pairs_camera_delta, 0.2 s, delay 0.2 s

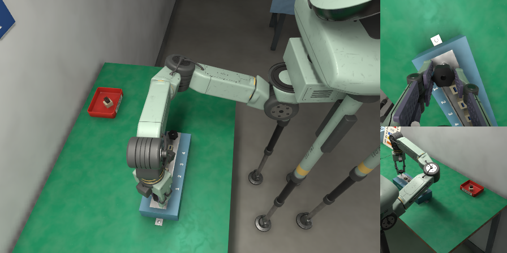R -92 199 766, 1 58 81, -84 -44 32, 33. Base. Camera 857, -2 -58 -81

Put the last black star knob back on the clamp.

position x=-1 y=+2 z=+3 rotation rx=+0.0 ry=-0.3 rz=-0.4 grip=-33 | base forward=+0 left=+0 turn_left=+0.0
